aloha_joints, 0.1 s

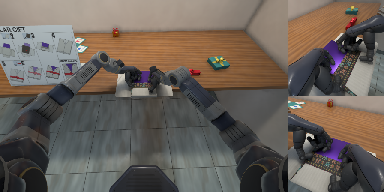R joints 31 46 -67 84 41 -57 47, 575 -25 15, -4 50 -86, 100 3 -3, 31, tips 16 15 107, 16 78 108, 6 44 74, -10 40 66, -21 39 59. L joints 25 64 -72 53 96 -61 -15, 592 40 13, -33 -38 -86, -78 63 2, 18, tips 17 -24 107, 17 -70 108, 6 -44 74, -10 -41 66, -21 -39 60. Torso joints 507. Base. Head 0 54. Camera 105 0 559, 59 0 -81, 0 -100 0
[0.434, 1.114, -1.248, 0.925, 1.682, -1.058, -0.264, 0.19, 0.017, -0.024, 0.107, 0.017, -0.070, 0.108, 0.006, -0.044, 0.074, -0.010, -0.041, 0.066, -0.021, -0.039, 0.060, 0.544, 0.801, -1.166, 1.470, 0.716, -1.003, 0.828, 0.32, 0.016, 0.015, 0.107, 0.016, 0.078, 0.108, 0.006, 0.044, 0.074, -0.010, 0.040, 0.066, -0.021, 0.039, 0.059, 0.507, 0.000, 0.000, 0.000, -0.003, 0.940]

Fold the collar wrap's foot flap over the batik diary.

[0.427, 1.116, -1.249, 0.914, 1.681, -1.065, -0.261, 0.27, 0.017, -0.018, 0.107, 0.015, -0.080, 0.110, 0.006, -0.044, 0.073, -0.010, -0.041, 0.066, -0.022, -0.039, 0.060, 0.540, 0.799, -1.168, 1.459, 0.719, -1.003, 0.826, 0.35, 0.017, 0.015, 0.107, 0.015, 0.082, 0.111, 0.006, 0.044, 0.075, -0.010, 0.040, 0.067, -0.021, 0.039, 0.060, 0.506, 0.000, 0.000, 0.000, -0.003, 0.940]
